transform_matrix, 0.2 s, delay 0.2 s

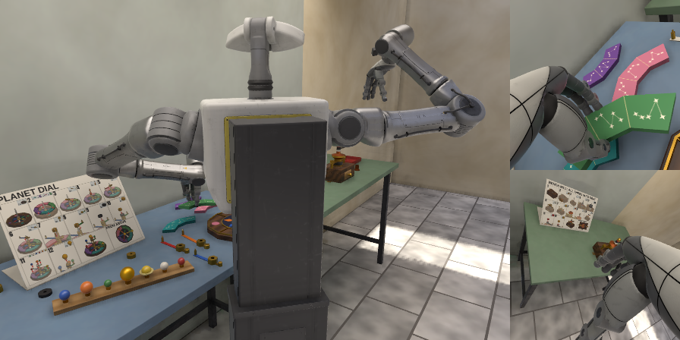R 408 -526 521, 0 0 -100, 100 0 0, 104, tips 9 -10 133, 25 112 135, 7 113 135, -11 113 131. L 610 175 85, 1 -4 -100, -94 -35 0, 43, tips 14 -21 134, 26 -79 135, 7 -80 135, -11 -45 61. Base. Camera -872 199 611, 95 -19 -26, -20 -98 -1
right matrix: 0.000 1.000 -0.002 0.408 1.000 0.000 0.001 -0.526 0.001 -0.002 -1.000 0.521; gripper: 0.104; thumb: 0.009 -0.010 0.133; index: 0.025 0.112 0.135; middle: 0.007 0.113 0.135; ring: -0.011 0.113 0.131
left matrix: 0.346 -0.938 0.012 0.610 -0.937 -0.346 -0.037 0.175 0.039 0.001 -0.999 0.085; gripper: 0.043; thumb: 0.014 -0.021 0.134; index: 0.026 -0.079 0.135; middle: 0.007 -0.080 0.135; ring: -0.011 -0.045 0.061
base: 0.000 0.000 0.000

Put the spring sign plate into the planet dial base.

right matrix: 0.000 1.000 -0.001 0.408 1.000 0.000 0.001 -0.526 0.001 -0.001 -1.000 0.521
left matrix: 0.087 -0.996 -0.003 0.605 -0.995 -0.087 -0.041 0.064 0.040 0.006 -0.999 0.086; gripper: 0.028; thumb: 0.016 -0.043 0.130; index: 0.025 -0.069 0.133; middle: 0.007 -0.069 0.132; ring: -0.011 -0.047 0.060
